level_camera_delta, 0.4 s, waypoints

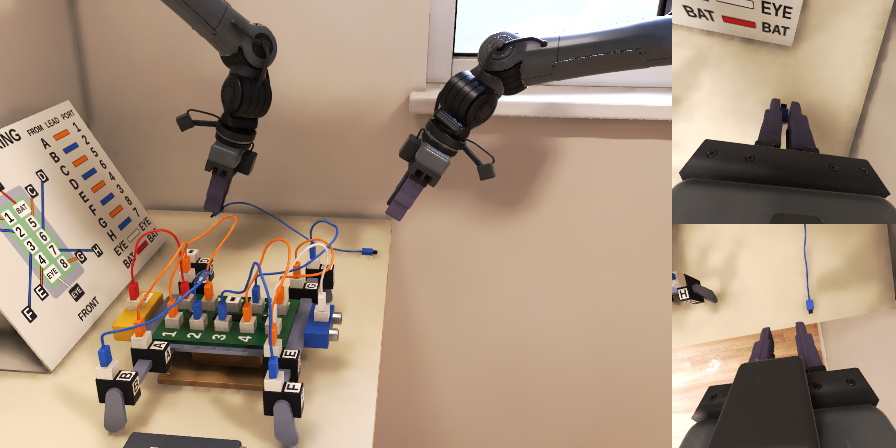R 101 389 1012, -49 87 6, 12 0 99, 32. L -220 419 1108, -33 94 5, 13 -1 99, 13. Base. Camera 504, 0 38 92, 100 0 0

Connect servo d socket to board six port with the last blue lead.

R500500500 L505492496497500481487
